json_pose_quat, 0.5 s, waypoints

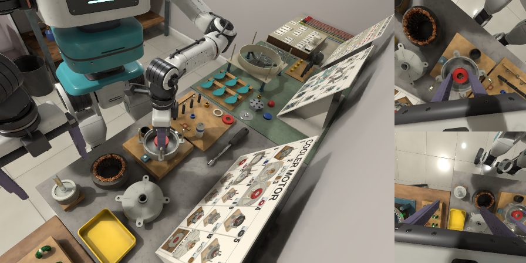R 459 -300 170, 0 0 -100, -20 98 0, 128. L 445 -7 64, 0 0 -100, -83 56 0, 47. Base. Camera 815 -254 654, -43 48 -76, 62 77 13
{"right": {"position": [0.459, -0.300, 0.170], "rotation": [0.001, -0.099, 0.995, 0.000], "gripper": 0.128}, "left": {"position": [0.445, -0.007, 0.064], "rotation": [0.002, -0.469, 0.883, 0.000], "gripper": 0.047}, "base": [0.000, 0.000, 0.000]}

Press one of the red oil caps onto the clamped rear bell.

{"left": {"position": [0.445, -0.007, 0.052], "gripper": 0.037}}
